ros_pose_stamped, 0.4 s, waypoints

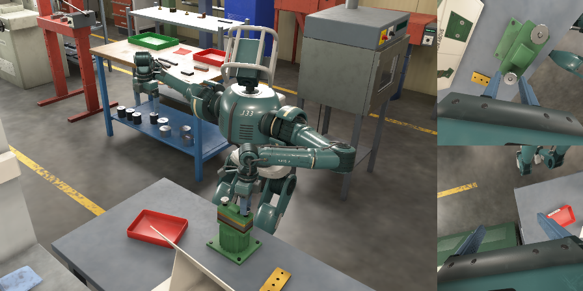R 308 -330 1165, 0 0 -100, 0 100 0, 110. L 408 280 1004, 1 0 -100, -95 -31 -1, 38. Base. Camera 1287 913 1867, -66 -57 -50, -65 76 0
right_pose: {position: {x: 0.3083, y: -0.3303, z: 1.1647}, orientation: {x: 0.000, y: 1.000, z: 0.000, w: 0.000}}
right_gripper: {position: 0.1100}
left_pose: {position: {x: 0.4078, y: 0.2797, z: 1.0042}, orientation: {x: -0.810, y: 0.587, z: -0.002, w: 0.003}}
left_gripper: {position: 0.0382}
base: {forward: 0.0000, left: 0.0000, turn_left: 0.000}

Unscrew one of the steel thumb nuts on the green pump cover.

right_pose: {position: {x: 0.3083, y: -0.3304, z: 1.1647}, orientation: {x: 0.000, y: 1.000, z: 0.000, w: 0.000}}
left_pose: {position: {x: 0.4076, y: 0.2796, z: 1.0030}, orientation: {x: -0.559, y: 0.829, z: 0.001, w: 0.002}}
